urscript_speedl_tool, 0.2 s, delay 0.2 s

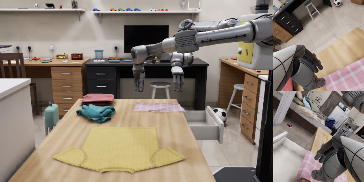R 259 369 1567, -2 96 -27, -9 -27 -96, 28, tips 15 29 134, 25 73 135, 7 73 135, -11 73 132. L 26 370 1567, 0 98 -22, 3 -22 -98, 23, tips 15 -31 135, 25 -70 135, 7 -71 135, -11 -71 131. Base. Camera 1222, 0 24 97, 100 0 0

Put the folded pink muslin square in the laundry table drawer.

speedl(in_tool([-0.019, 0.004, -0.009, 0.08, -0.10, 0.56]), a=5) # right
rq_move(167) # right
set_thumb([-0.006, -0.014, 0.000]) # right
set_index([0.000, 0.007, 0.000]) # right
set_middle([0.000, 0.009, 0.000]) # right
set_ring([0.000, 0.011, 0.000]) # right
speedl(in_tool([0.055, 0.049, 0.000, 0.19, -0.08, -0.39]), a=5) # left
rq_move(184) # left
set_thumb([-0.001, 0.008, 0.000]) # left
set_index([0.000, -0.006, 0.000]) # left
set_middle([0.000, -0.009, 0.000]) # left
set_ring([0.000, -0.009, 0.000]) # left
set_base([0.000, 0.000, 0.00])
